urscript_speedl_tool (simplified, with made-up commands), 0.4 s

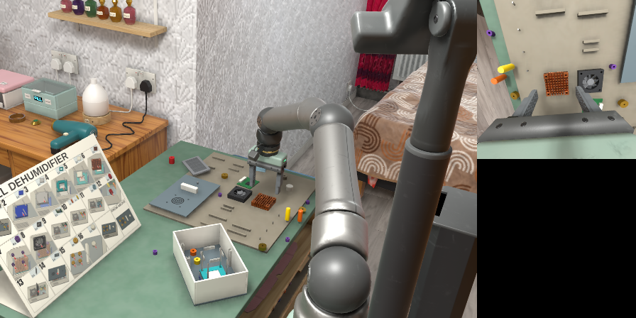R 122 846 1401, 0 100 0, -89 0 46, 76. Base. Camera 921, 2 47 88, 100 -5 0

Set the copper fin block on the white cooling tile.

speedl(in_tool([-0.002, 0.001, 0.071, 0.00, 0.00, 0.00]), a=5)
rq_move(79)
set_base([0.000, 0.000, 0.000])
